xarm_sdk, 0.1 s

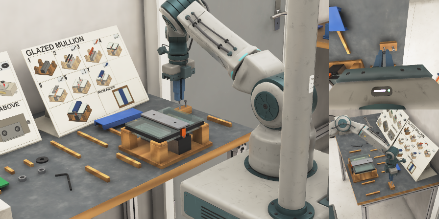R 660 -251 920, 1 0 -100, 2 -100 0, 8. Base. Camera -609 947 1558, 70 -62 -36, -67 -74 -3
arm.set_servo_cartesian([660.2, -250.9, 920.2, 179.8, -0.3, 1.1])
arm.set_gripper_position(59)
base.move(0.0, 0.0, 0.0)

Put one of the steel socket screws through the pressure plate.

arm.set_servo_cartesian([658.9, -249.2, 947.0, 179.8, -0.2, 1.2])
arm.set_gripper_position(0)
